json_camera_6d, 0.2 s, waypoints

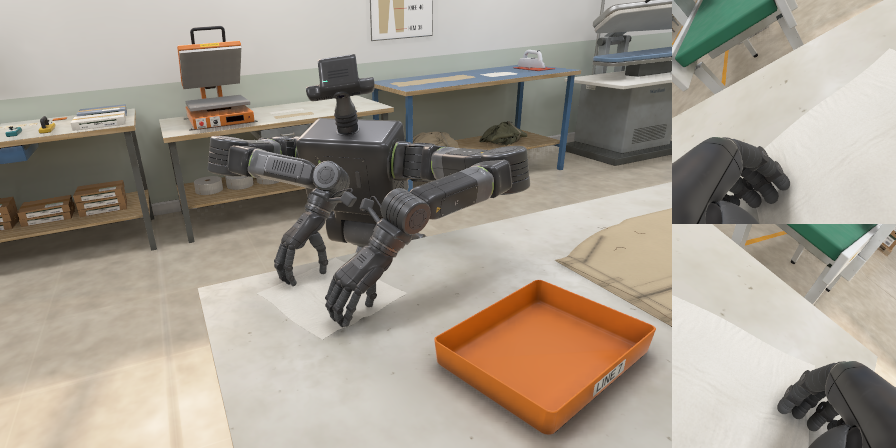R -65 113 1121, 14 94 30, -86 27 -44, 65, tips 15 8 125, 21 86 125, 5 90 125, -13 86 121, -28 88 110. L 33 166 984, 1 87 49, 86 -25 44, 60, tips 15 -8 124, 21 -86 125, 5 -81 125, -12 -86 122, -28 -89 109. Camera 1407, -6 -92 -39
{"right": {"position": [-0.065, 0.113, 1.121], "rotation": [0.491, 0.195, -0.849, -0.859, 0.269, -0.435], "gripper": 0.065, "thumb": [0.015, 0.008, 0.125], "index": [0.021, 0.086, 0.125], "middle": [0.005, 0.090, 0.125], "ring": [-0.013, 0.086, 0.121], "little": [-0.028, 0.088, 0.110]}, "left": {"position": [0.033, 0.166, 0.984], "rotation": [-0.509, -0.418, 0.753, 0.861, -0.252, 0.442], "gripper": 0.060, "thumb": [0.015, -0.008, 0.124], "index": [0.021, -0.086, 0.125], "middle": [0.005, -0.081, 0.125], "ring": [-0.012, -0.086, 0.122], "little": [-0.028, -0.089, 0.109]}}

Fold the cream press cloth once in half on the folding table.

{"right": {"position": [-0.069, 0.119, 1.123], "rotation": [0.489, 0.199, -0.849, -0.858, 0.282, -0.428], "gripper": 0.065, "thumb": [0.015, 0.007, 0.125], "index": [0.021, 0.086, 0.125], "middle": [0.003, 0.090, 0.127], "ring": [-0.013, 0.087, 0.121], "little": [-0.027, 0.088, 0.109]}, "left": {"position": [0.029, 0.171, 0.985], "rotation": [-0.509, -0.421, 0.751, 0.861, -0.264, 0.435], "gripper": 0.062, "thumb": [0.015, -0.008, 0.124], "index": [0.021, -0.086, 0.125], "middle": [0.004, -0.085, 0.126], "ring": [-0.012, -0.085, 0.122], "little": [-0.028, -0.089, 0.109]}}
